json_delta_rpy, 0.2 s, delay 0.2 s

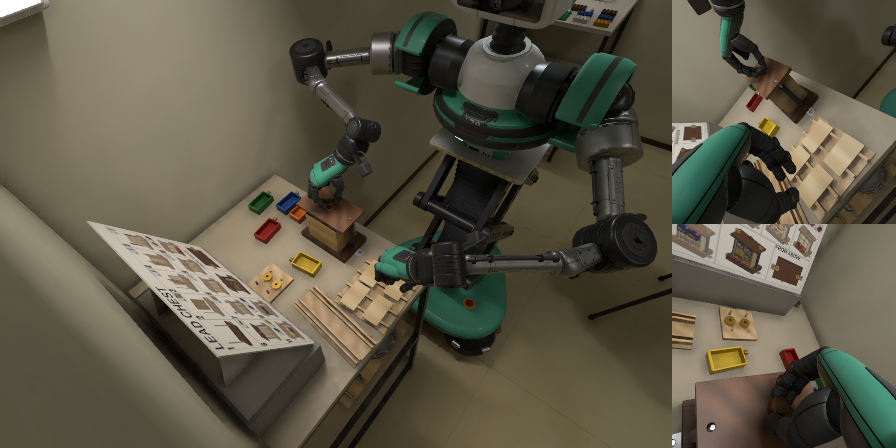R 437 -207 959, 0 0 -100, 78 -63 0, 15, tips 16 30 124, 24 61 125, 6 60 124, -10 43 56, -22 41 51. L 520 79 964, 9 -1 -100, 21 98 0, 13, tips 15 -33 124, 24 -61 125, 7 -61 125, -10 -40 66, -21 -39 60. Base. Camera 862 297 1672, -41 -48 -78, -67 74 -9

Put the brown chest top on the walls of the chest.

{"right": {"position": {"x": -0.8, "y": -0.5, "z": -0.4}, "grip": 0.01}}
